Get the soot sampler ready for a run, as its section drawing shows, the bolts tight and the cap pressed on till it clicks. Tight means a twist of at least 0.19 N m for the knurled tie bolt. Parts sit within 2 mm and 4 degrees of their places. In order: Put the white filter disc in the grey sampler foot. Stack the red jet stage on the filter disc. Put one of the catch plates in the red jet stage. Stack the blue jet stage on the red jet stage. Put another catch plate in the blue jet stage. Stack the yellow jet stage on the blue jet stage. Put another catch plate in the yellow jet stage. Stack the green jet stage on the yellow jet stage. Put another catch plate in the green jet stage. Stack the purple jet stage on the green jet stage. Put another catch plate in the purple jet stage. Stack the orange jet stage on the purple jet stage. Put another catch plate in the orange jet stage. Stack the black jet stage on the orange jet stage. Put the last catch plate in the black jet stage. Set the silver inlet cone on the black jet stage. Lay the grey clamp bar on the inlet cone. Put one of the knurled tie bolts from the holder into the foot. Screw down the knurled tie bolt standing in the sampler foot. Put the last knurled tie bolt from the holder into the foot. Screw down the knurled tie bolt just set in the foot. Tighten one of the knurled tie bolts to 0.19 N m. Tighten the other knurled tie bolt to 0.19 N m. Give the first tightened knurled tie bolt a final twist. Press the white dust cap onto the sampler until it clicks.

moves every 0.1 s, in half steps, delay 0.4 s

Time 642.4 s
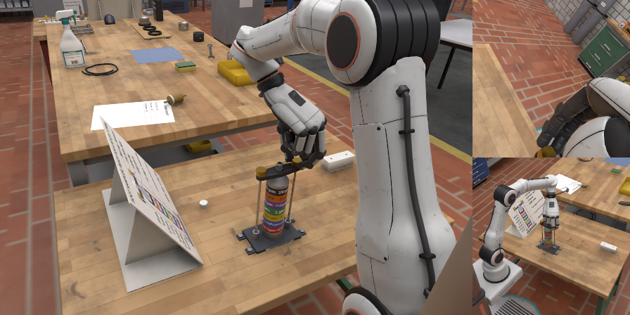C533 R541619438500600500583500445015t520547676i534582678m509586678r486557590l470556581e542527356

R501498497500530500500t508527491m499486494r500501496l500501497
R501498497500530500500t509527491m499486494r499501496l500501497
R503498496501530502500
R503498496501530502500r499502498l499501498
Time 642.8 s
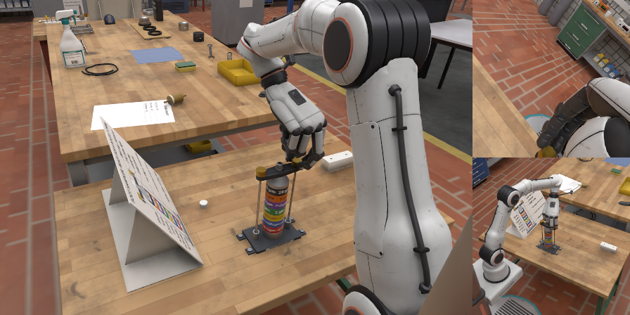C533 R542619438500600500570500429015t517547676i534581677m509586678r486557586l471557577e542529361

R503498496500526500500
R501498497500522500500
R501498497500516500500t511527491r500502499
hold
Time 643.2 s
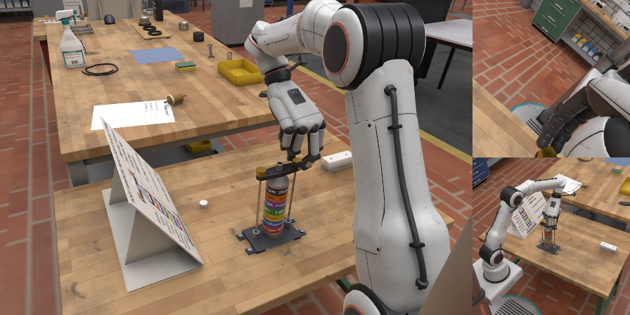C533 R542620438500600500553500415014t517547676i534580677m509586678r486558581l470558573e544531364

hold
R501498497501502502500t507518495i498493498m499490496
Rt501504499i500498499m500498499r500499500
Rt500499500i500501500m500501500
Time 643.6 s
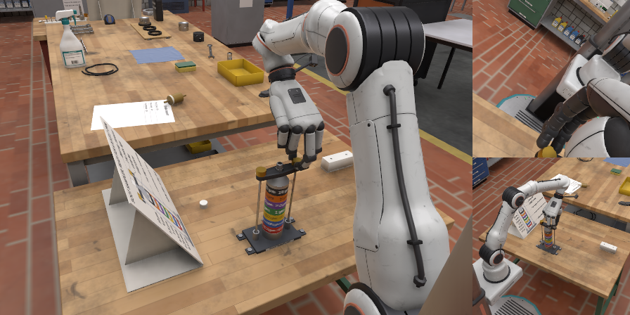C533 R542620438500600500539500408015t518547676i534581677m509586678r486560580l468559572e545532366

Rt500499500i500502500m500502500
Rt500498500i500502500m500502500
Rt500498500i500502500m500502500
Rt501495500i500507500m500504500r500499502l500499502
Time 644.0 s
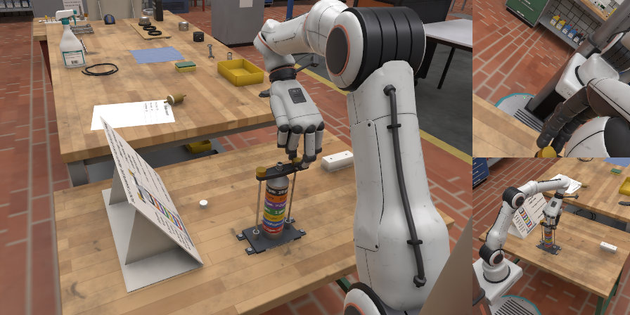C533 R542619438500600500538500408016t518547676i534581677m509586678r486561579l468559572e545532366

Rt503496500i499508500r500496505l501497507
Rt503498501i499506501r500498509l501498505
Ri500503501r500499506l502497505
Rr500500504l501499506
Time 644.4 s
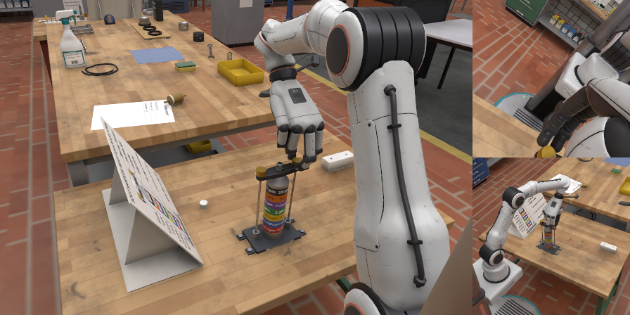C533 R542619438500600500538500407022t517544676i534584677m509589678r486560579l468559572e545532366

Rt501500500r500500503
Rr500500503l500501504
Rr500500503l500500502
Rr500500503
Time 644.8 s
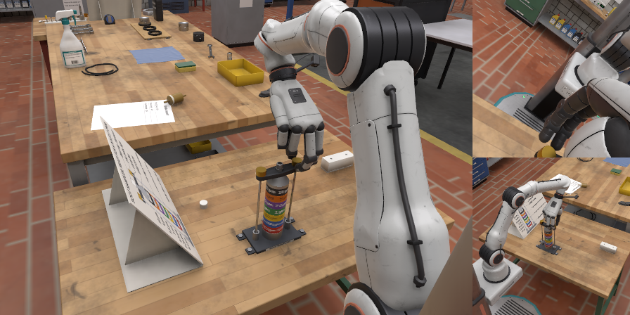C533 R542619438500600500538500407030t520541677i534592678m509592678r486557588l470555579e545532366

R502498499500498500500r500500503
R502498499500492500500
R501500497500484500500
R501500497500476500500
R499498498500470500500
